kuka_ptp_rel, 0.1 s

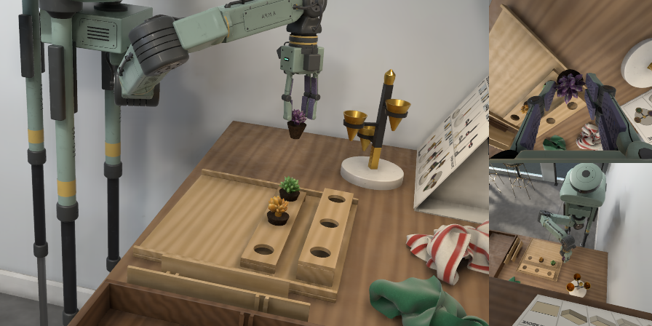R joints 67 116 -67 110 116 -102 96, 637 -46 195, 7 -8 -99, 72 69 -1, 46. Torso joints 619. Base. Camera 771 -1388 619, -17 91 -39, 97 22 9

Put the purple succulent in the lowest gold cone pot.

PTP_REL {A1 -3.72, A2 -0.35, A3 -0.55, A4 -0.99, A5 -0.47, A6 -0.65, A7 4.52}
GRIP(43.0)
SET_torso({t1 0.9})
